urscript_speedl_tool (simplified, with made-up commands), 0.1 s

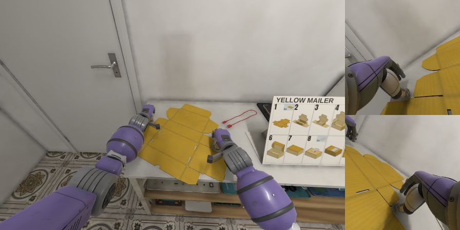R 210 529 400, 3 90 43, 6 -43 90, 33, tips 15 23 124, 21 71 125, 4 71 125, -12 71 122. L -121 528 587, 4 87 50, -6 50 -86, 33, tips 15 -23 124, 21 -70 126, 4 -71 125, -13 -72 122. Base. Camera 1314, 0 66 75, 100 0 0

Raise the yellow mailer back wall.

right: speedl(in_tool([0.035, -0.025, -0.004, 0.00, 0.00, 0.00]), a=5)
right: rq_move(167)
right: set_thumb([0.000, 0.000, 0.000])
right: set_index([0.000, 0.000, 0.000])
right: set_middle([0.000, 0.000, 0.000])
right: set_ring([0.000, 0.000, 0.000])
left: speedl(in_tool([0.003, 0.042, -0.014, 0.00, 0.00, 0.00]), a=5)
left: rq_move(167)
left: set_thumb([0.000, 0.000, 0.000])
left: set_index([0.000, 0.000, 0.000])
left: set_middle([0.000, 0.000, 0.000])
left: set_ring([0.000, 0.000, 0.000])
set_base([0.000, 0.000, 0.00])
